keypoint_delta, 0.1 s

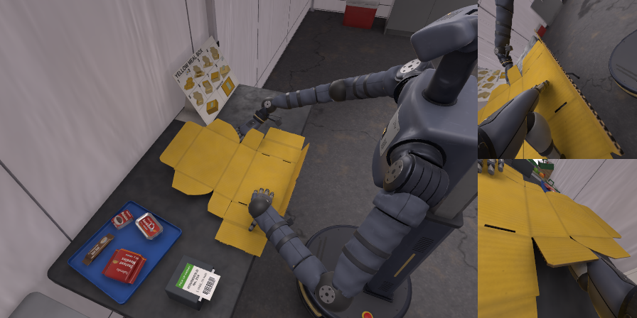R 6 1026 1029, -16 98 -11, -82 -19 -54, 29, tips 55 104 74, 27 142 98, 5 154 101, -18 145 98, -40 122 85. L 53 1002 633, -22 97 6, -37 -3 -93, 96, tips 4 33 110, 27 -145 96, 5 -153 102, -17 -143 100, -34 -118 92. Base. Camera 1759, -2 73 68, 100 3 0

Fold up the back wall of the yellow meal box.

R498500500504500502496498498t500500500i500502499m500500500r500500500l500500500 L497515499501500498506502496t490495502i500500500m502507507r500500500l500500500 B500500500
